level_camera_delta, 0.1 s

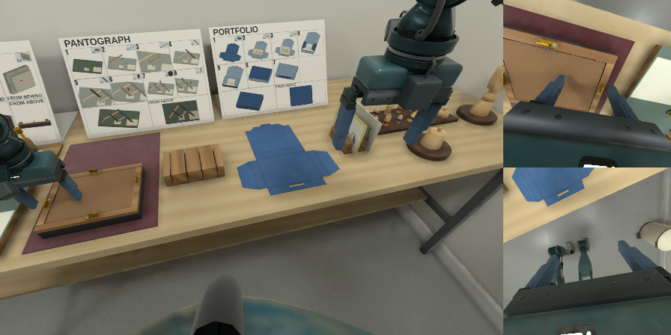R 196 233 303, 0 100 0, 99 0 10, 110. L -440 425 333, -2 100 8, -97 0 -25, 80. Base. Camera 489, 0 70 71, 100 0 0

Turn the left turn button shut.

R500500500 L505511499499501500500 B500500500
